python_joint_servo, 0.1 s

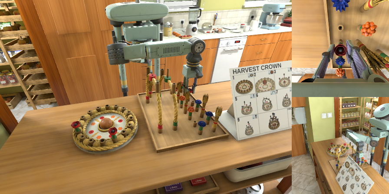R joints 36 107 -78 122 -69 90 89, 567 187 74, 0 0 -100, 0 -100 0, 32. Torso joints 615. Base. Camera 1245 -202 522, -82 17 -54, 23 97 -4
arm.servo_j([0.624, 1.867, -1.365, 2.136, -1.212, 1.579, 1.545])
arm.gripper.move(0.032)
torso.move(0.615)
base.move(0.000, 0.000, 0.000)

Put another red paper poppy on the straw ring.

arm.servo_j([0.627, 1.879, -1.345, 2.127, -1.192, 1.592, 1.541])
arm.gripper.move(0.029)
